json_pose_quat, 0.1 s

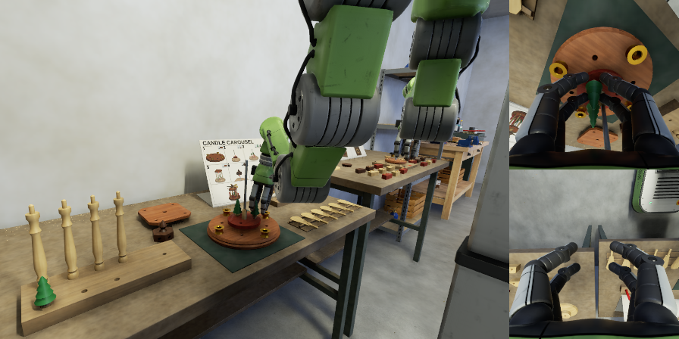R 242 -630 1020, 0 0 -100, 0 100 0, 46, tips 18 -31 147, 18 31 146, -18 31 146, -18 -31 146. L 470 -46 851, 11 8 -99, -52 85 1, 15, tips 18 15 147, 18 -16 147, -18 -15 147, -18 15 146. Base. Camera -99 512 1160, 71 -66 -22, -67 -74 5
{"right": {"position": [0.242, -0.630, 1.020], "rotation": [0.001, 0.000, -1.000, -0.001], "gripper": 0.046, "thumb": [0.018, -0.031, 0.147], "index": [0.018, 0.031, 0.146], "middle": [-0.018, 0.031, 0.146], "ring": [-0.018, -0.031, 0.146]}, "left": {"position": [0.470, -0.046, 0.851], "rotation": [0.066, -0.271, 0.960, 0.022], "gripper": 0.015, "thumb": [0.018, 0.015, 0.147], "index": [0.018, -0.016, 0.147], "middle": [-0.018, -0.015, 0.147], "ring": [-0.018, 0.015, 0.146]}, "base": [0.000, 0.000, 0.000]}

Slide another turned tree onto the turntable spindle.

{"right": {"gripper": 0.047, "thumb": [0.018, -0.032, 0.147]}, "left": {"position": [0.470, -0.045, 0.846], "middle": [-0.018, -0.012, 0.145], "ring": [-0.018, 0.012, 0.145]}}
